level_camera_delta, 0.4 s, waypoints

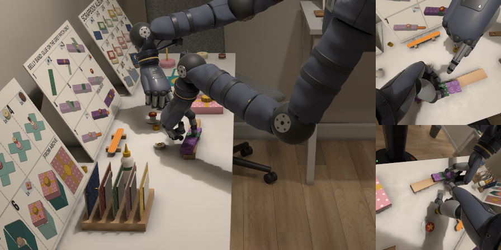R -95 694 1639, -6 99 12, 42 14 -90, 0, tips 33 78 95, 27 140 100, 5 40 64, -10 37 59, -22 38 54. L -25 707 1516, 39 88 28, 92 -40 -2, 13, tips 15 -27 124, 15 -65 125, 6 -43 74, -10 -40 66, -22 -39 60. Camera 740, -1 41 91, 100 3 0

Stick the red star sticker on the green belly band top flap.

R491484516495524498500t500500500i500501499m500501500r500500500l500500500 L499503500500500500487t501497500i500501500m500500499r500500500l501500500
